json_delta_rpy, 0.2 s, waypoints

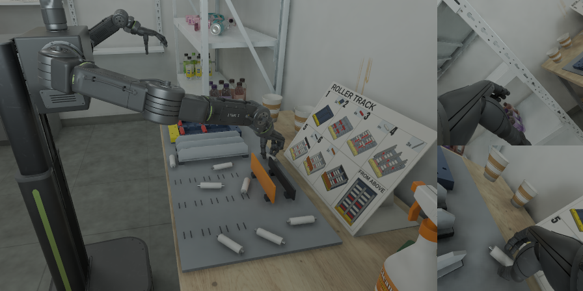R 677 -268 30, 0 0 -100, 91 40 0, 30, tips 13 18 105, 20 60 106, 5 61 105, -9 34 56, -18 32 50. L 390 441 280, 31 0 -95, -95 0 -31, 81, tips 13 10 103, 18 -89 104, 3 -90 105, -11 -90 102, -24 -88 86. Base. Camera 252 -1100 541, 25 85 -46, 96 -28 0

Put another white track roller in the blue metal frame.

{"right": {"position": {"x": -0.2, "y": 0.4, "z": -5.3}, "rotation": {"roll": 0.0, "pitch": -0.1, "yaw": -0.5}, "grip": 0.22, "thumb": {"thumb_x": 0.0, "thumb_y": 7.0, "thumb_z": 0.0}, "index": {"index_x": 0.0, "index_y": -7.0, "index_z": 0.0}, "middle": {"middle_x": 0.0, "middle_y": -5.3, "middle_z": 0.0}, "ring": {"ring_x": 0.0, "ring_y": 0.1, "ring_z": -0.5}, "little": {"little_x": 0.2, "little_y": 0.0, "little_z": 0.0}}, "left": {"position": {"x": -0.2, "y": 0.5, "z": -0.2}, "rotation": {"roll": 0.0, "pitch": -0.1, "yaw": 0.0}, "thumb": {"thumb_x": -0.1, "thumb_y": 0.0, "thumb_z": 0.0}}, "base": {"forward": 0.7, "left": -0.8, "turn_left": -0.1}}
